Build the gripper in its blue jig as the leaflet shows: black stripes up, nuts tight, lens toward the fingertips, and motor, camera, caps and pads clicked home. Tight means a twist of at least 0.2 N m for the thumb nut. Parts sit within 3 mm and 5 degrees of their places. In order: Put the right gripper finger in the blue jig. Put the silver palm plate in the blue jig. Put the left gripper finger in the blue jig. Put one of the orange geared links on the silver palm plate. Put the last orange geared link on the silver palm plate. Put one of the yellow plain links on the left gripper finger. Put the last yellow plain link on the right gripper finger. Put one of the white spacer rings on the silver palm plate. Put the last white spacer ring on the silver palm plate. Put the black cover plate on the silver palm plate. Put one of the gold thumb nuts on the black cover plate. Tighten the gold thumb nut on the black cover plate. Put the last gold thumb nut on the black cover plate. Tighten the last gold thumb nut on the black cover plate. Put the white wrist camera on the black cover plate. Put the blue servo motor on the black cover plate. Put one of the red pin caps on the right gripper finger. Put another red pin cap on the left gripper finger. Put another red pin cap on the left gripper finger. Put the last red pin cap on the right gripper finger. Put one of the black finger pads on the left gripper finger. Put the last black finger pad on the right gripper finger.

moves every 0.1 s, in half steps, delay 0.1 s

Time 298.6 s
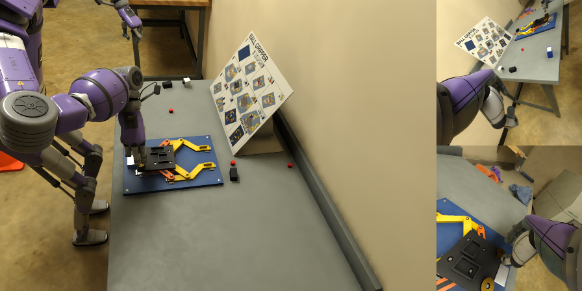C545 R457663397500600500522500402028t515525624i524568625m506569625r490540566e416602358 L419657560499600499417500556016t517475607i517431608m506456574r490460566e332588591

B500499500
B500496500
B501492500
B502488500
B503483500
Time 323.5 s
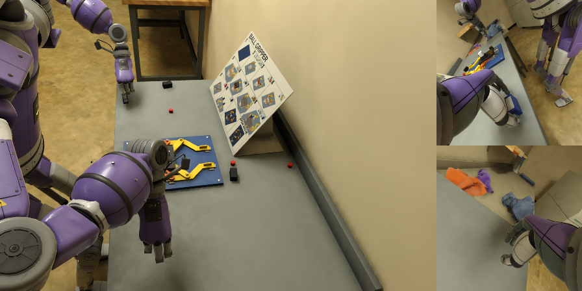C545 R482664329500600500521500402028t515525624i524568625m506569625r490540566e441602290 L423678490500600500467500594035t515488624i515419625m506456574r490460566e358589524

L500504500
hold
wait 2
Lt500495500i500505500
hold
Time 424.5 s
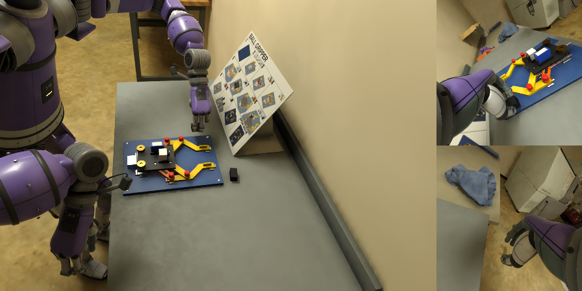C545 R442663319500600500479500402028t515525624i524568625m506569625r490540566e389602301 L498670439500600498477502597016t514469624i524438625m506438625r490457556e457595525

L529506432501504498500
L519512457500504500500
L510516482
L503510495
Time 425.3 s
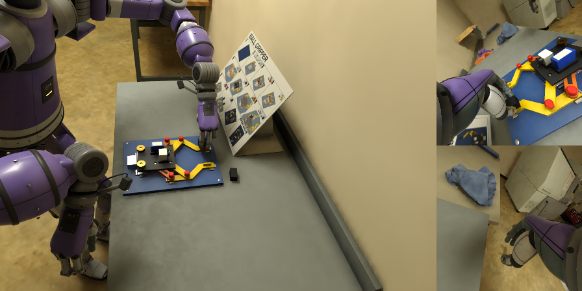C545 R442663319500600500479500402028t515525624i524568625m506569625r490540566e389602301 L503672426501600498480502598016t514469624i524438625m506438625r490457556e468598511

hold
L500500500
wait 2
L500500500500498500500
L500502500
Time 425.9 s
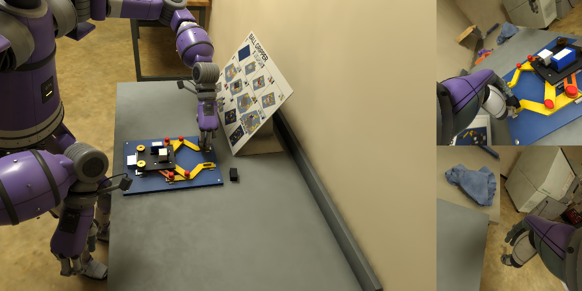C545 R442663319500600500479500402028t515525624i524568625m506569625r490540566e389602301 L503673426501600498480502598016t514469624i524438625m506438625r490457556e468598511

L500504500500498500500
L500506500
L500506500
L498504499
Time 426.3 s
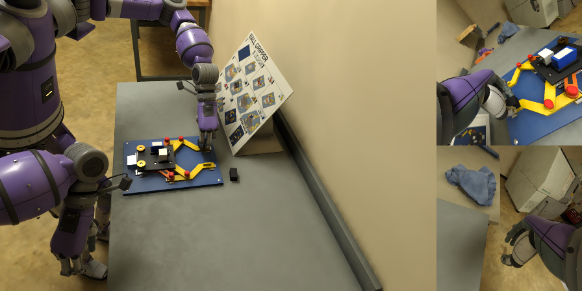C545 R442663319500600500479500402028t515525624i524568625m506569625r490540566e389602301 L503673426501600499479502598016t514469624i524438625m506438625r490457556e468598511

L498504499
L501506498
L501504498
hold
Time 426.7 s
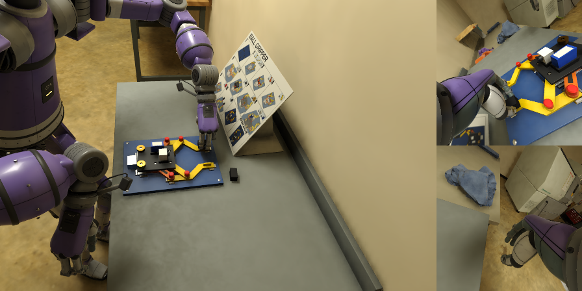C545 R442663319500600500479500402028t515525624i524568625m506569625r490540566e389602301 L503675426501600499479502598016t514469624i524438625m506438625r490457556e468599511

Lt503474490
hold
hold
L500504500
L498510499
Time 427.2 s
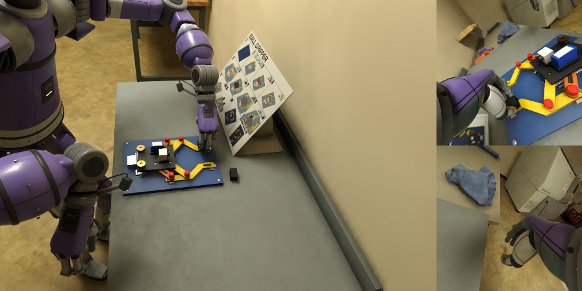C545 R442663319500600500479500402028t515525624i524568625m506569625r490540566e389602301 L503675426501600498479502598016t514469624i524438625m506438625r490457556e468599511

L498512499
L500512500
L500512500
L500512500
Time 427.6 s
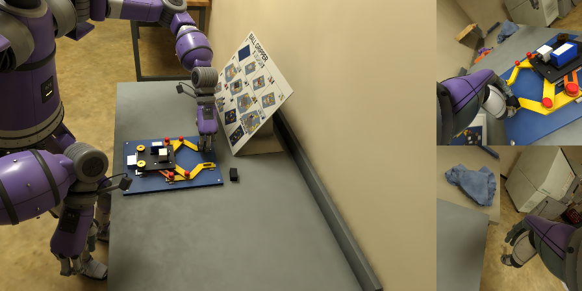C545 R442663319500600500479500402028t515525624i524568625m506569625r490540566e389602301 L503676426501600498479502598016t514469624i524438625m506438625r490457556e468600510

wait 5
L499506502
L500498500
L500496500
L500496500t504473490
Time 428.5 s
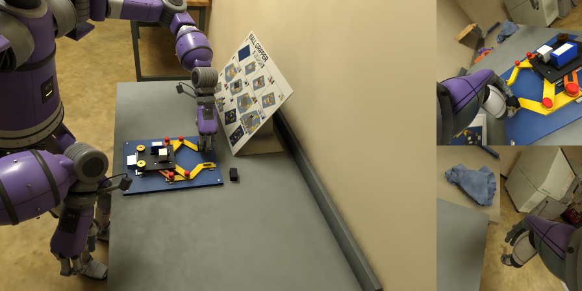C545 R442664319499600500479500402028t515525624i524568625m506569625r490540566e389602301 L503676425501600498479502598016t514469624i524438625m506438625r490457556e468600510

L500496500
hold
L500498500
hold
hold
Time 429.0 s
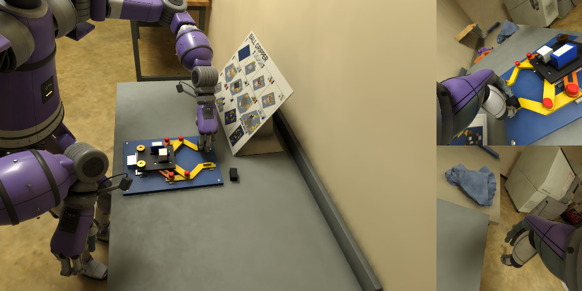C545 R442663319500600500479500402028t515525624i524568625m506569625r490540566e389602301 L503676426501600499479502598016t515469624i524438625m506438625r490457556e468600511

L502502501t503479493i498510497m500510496
L502506501t501493498i499503499m500504499
L500504500t500501500i500499500m500499500
L500500500t500501500
L500500500t500501500i500498500m500498500
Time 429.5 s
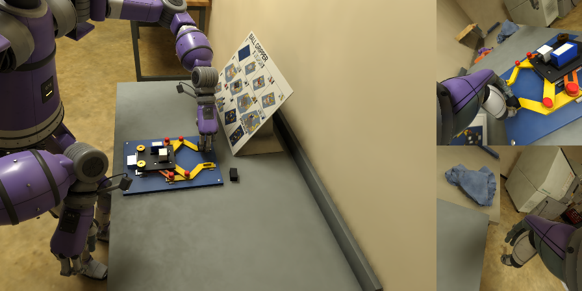C545 R442663319500600500479500402028t515525624i524568625m506569625r490540566e389602301 L503676426501600498479502598018t515471624i524437625m506437625r490457556e468600511

L500498500t500502500i500498500m500498500
Lt500506500i500494500m500494500r500501501
Lt500508500i500493500m500492500r500501505
Lt500505500r500503507
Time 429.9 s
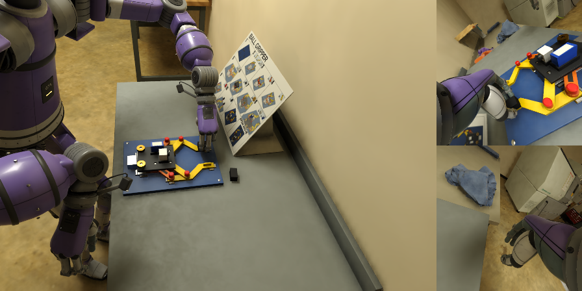C545 R442663319500600500479500402028t515525624i524568625m506569625r490540566e389602301 L503676426501600498479502598027t515475624i524433625m506433625r490457557e468600511

Li500497500r500502507
L501498498r500501505
L503484495500494500500
L509468490500484500500r500500502
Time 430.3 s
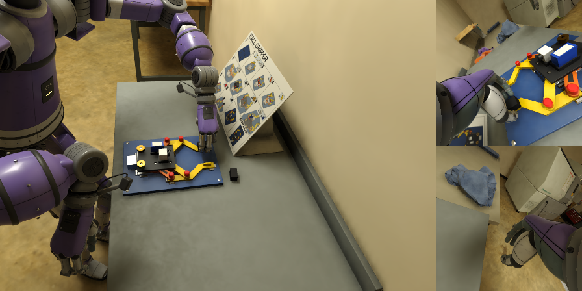C545 R442663319500600500479500402028t515525624i524568625m506569625r490540566e389602301 L504674425501600498477502597036t514479624i524428625m506428625r490460565e468599511

L519464479500466500500
L530468467502448501500
L539474456502434501500
L547482452500426500500e524512446
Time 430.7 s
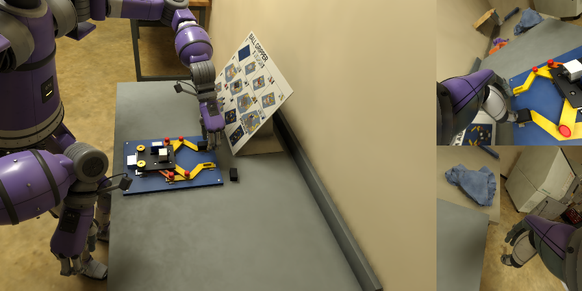C545 R442663319500600500479500402028t515525624i524568625m506569625r490540566e389602301 L510667419501600500445500583036t514479624i524428625m506428625r490460566e471597506

L551490450500422500500e527520431
L551496450500422500500e526526419
L551502450500420500500e523526405
L550506451501422498500e518522394
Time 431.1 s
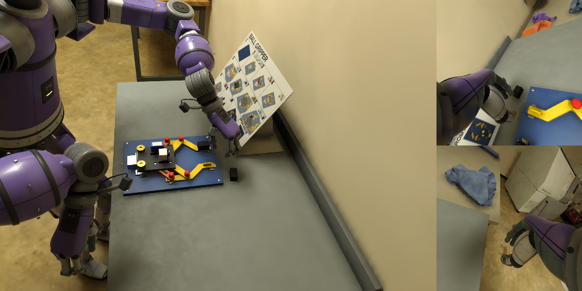C545 R442663319499600500479500402028t515525624i524568625m506569625r490540566e389602301 L519666409500600500411500545036t514479624i524428625m506428625r490460566e475601494

L542514456501434498500e509522397
L536522461501446498500e502522407
L523526477500464500500e497518433
L511528491500480500500
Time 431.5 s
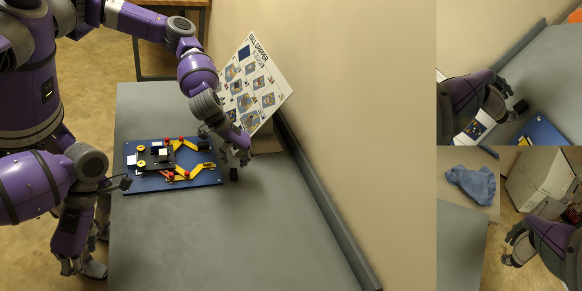C545 R442664319499600500479500402028t515525624i524568625m506569625r490540566e389602301 L529670400500600500400500499036t514479624i524428625m506428625r490460566e478606470

L506516499
hold
hold
hold
hold
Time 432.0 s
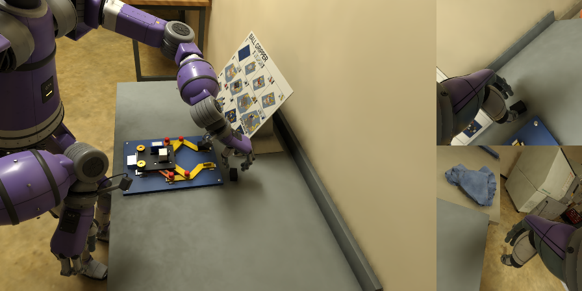C545 R442663319500600500479500402028t515525624i524568625m506569625r490540566e389602301 L529672400501600500400501495036t514479624i524428625m506428625r490460566e477607468

L500518500
L500532500
L499534497
L501528498
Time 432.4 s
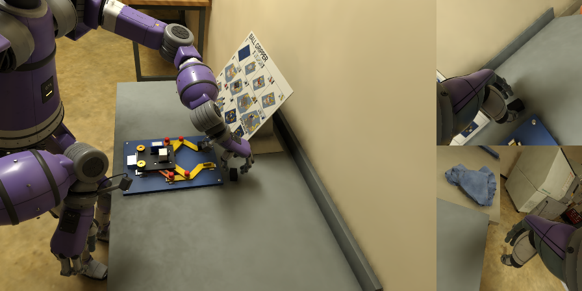C545 R442663319500600500479500402028t515525624i524568625m506569625r490540566e389602301 L529676400500600500400500495036t514479624i524428625m506428625r490460566e477609467

L500522500
L499514497
L498510499
L500506500
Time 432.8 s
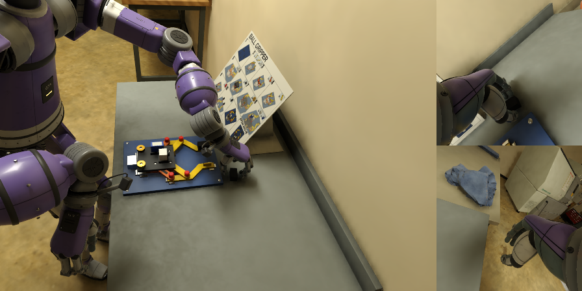C545 R442663319500600500479500402028t515525624i524568625m506569625r490540566e389602301 L529681399500600500400500495036t514479624i524428625m506428625r490460566e476612466

hold
L500500500
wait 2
Lt501497500i500502500m500503500
Lt501495500i500504500m500505500
Lm500505500
Lt500496500i500504500m500505500
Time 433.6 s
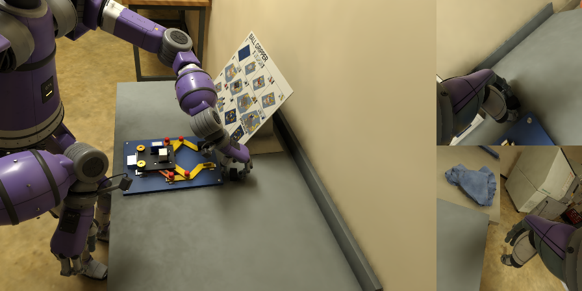C545 R442663319500600500479500402028t515525624i524568625m506569625r490540566e389602301 L529681399500600500400500495031t515476624i524430625m506430625r490460566e475612466

Lt500496500i500504500m500505500
Lt500496500i500504500m500505500
Lt500496500i500504500m500505500
Lt500501500i500504500m500501500
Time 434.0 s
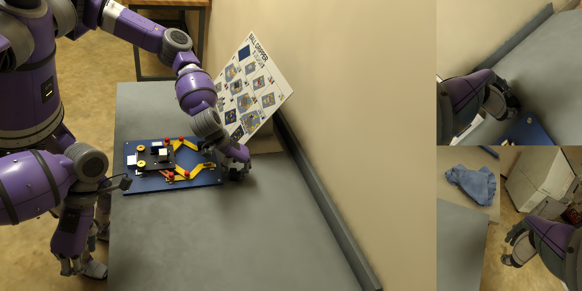C545 R442663319500600500479500402028t515525624i524568625m506569625r490540566e389602301 L529681399500600500400500495020t515471624i524436625m506436626r490460566e475612466

Li500504500
Lt500489497i499503499m500505498r500500499
Lt502477493i498507498m500510496r500500497
Lt503470489i498511496m499514494
